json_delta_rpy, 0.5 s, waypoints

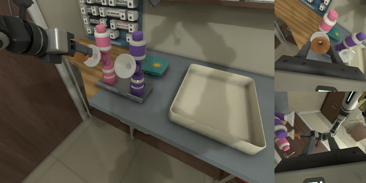R 420 -147 362, -29 82 -50, -86 1 50, 44. L 525 57 212, 65 -50 -57, -48 -85 20, 61. Base. Head -15 43. Camera 120 -21 392, 71 -19 -68, -26 -97 0

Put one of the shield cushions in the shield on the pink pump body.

{"left": {"position": {"x": 9.0, "y": -6.6, "z": -7.7}, "grip": 0.46}}
